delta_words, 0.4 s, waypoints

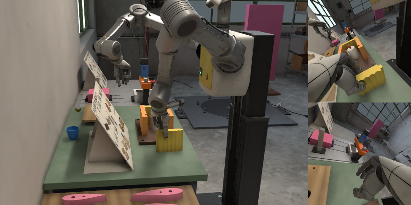R -172 445 1695, 0 100 0, 48 0 88, 36, tips 14 25 134, 26 77 136, 6 77 135, -11 44 71. L 55 559 1281, 18 98 3, 19 0 -98, 18, tips 16 -32 134, 25 -66 136, 7 -67 135, -11 -43 68. Base. Camera 1448, 0 31 95, 100 -1 0

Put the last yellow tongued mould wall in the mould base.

R right 0 close 1t499500500i500500500m500500500r500500500 L right 1 up 44 close 15t504467487i497520492m499515493r500499495 B500500500
